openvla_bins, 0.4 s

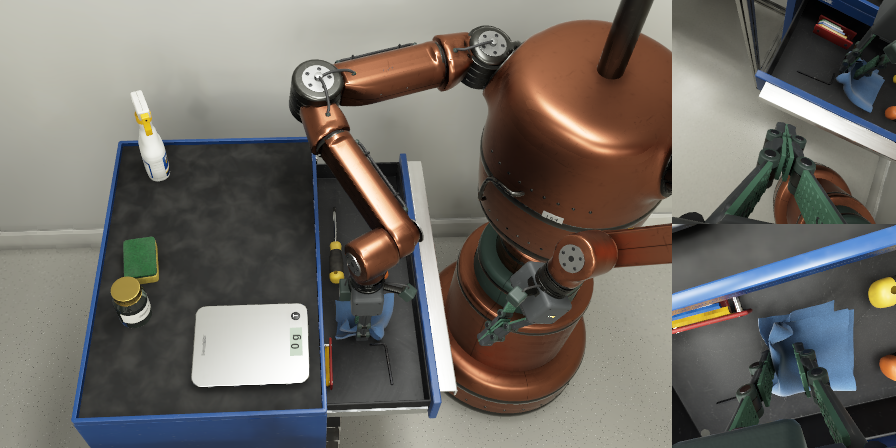R 54 211 1498, -3 59 81, -5 -81 58, 28. L 286 211 1343, -45 60 66, -23 -79 56, 0. Camera 1369, 2 -59 -81

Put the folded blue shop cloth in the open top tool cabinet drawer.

128 135 123 128 128 128 52 128 128 128 128 128 128 0
